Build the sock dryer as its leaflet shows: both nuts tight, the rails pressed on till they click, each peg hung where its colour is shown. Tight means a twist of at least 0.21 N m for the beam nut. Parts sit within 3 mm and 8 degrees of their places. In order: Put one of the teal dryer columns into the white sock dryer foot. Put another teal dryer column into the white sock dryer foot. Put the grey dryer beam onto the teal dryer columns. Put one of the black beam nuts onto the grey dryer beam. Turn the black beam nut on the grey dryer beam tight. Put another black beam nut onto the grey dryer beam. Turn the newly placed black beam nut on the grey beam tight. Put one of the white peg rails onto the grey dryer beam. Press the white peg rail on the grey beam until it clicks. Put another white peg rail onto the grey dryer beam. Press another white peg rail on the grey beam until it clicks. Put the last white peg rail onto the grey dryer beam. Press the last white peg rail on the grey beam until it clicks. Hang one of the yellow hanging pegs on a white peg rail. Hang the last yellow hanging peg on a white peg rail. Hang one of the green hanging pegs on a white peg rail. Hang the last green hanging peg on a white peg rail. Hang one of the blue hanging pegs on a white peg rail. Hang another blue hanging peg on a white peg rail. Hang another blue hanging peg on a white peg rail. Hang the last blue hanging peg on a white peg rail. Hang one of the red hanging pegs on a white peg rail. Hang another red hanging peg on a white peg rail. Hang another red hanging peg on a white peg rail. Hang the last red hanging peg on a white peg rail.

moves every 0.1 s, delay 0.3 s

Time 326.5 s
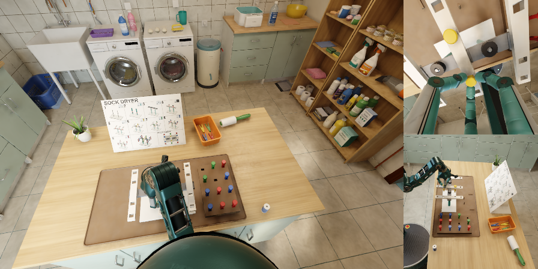C549 R466666319500600497573498432020t500483652i516509652m484509652e498648260 E505549

R537492546501503499500t500493501i505503501
R543504547500503499500
R544510544500502500500m499500500
R544515542501502500500
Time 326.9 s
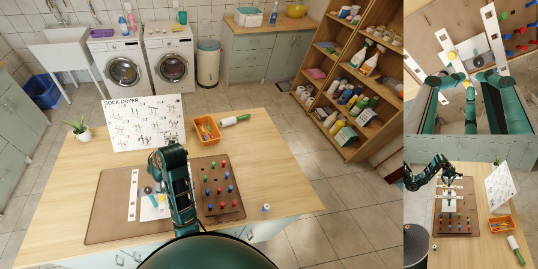C549 R474656331500600498571499429028t500478652i519511652m480512652e497645272 E505549

R543517542502502500500
R543522543502502500500
R541528543501502500500
R538534540501503499500
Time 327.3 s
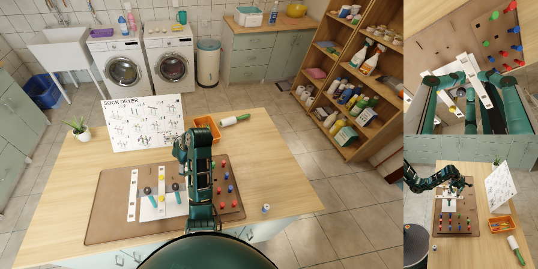C549 R494662351500600498568499427032t500476652i521512653m478512653e505640284 E505549

R534538537502503499500
R530540531502503499500
R526539524502503500500
R518533515
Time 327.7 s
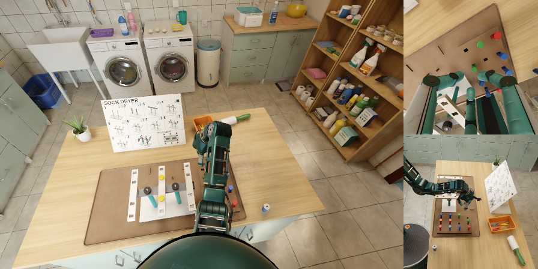C549 R509673366500600498566499425032t500476652i521512653m478512652e510635290 E505549

R509524508502501499500
R503513503501501499500
hold
hold
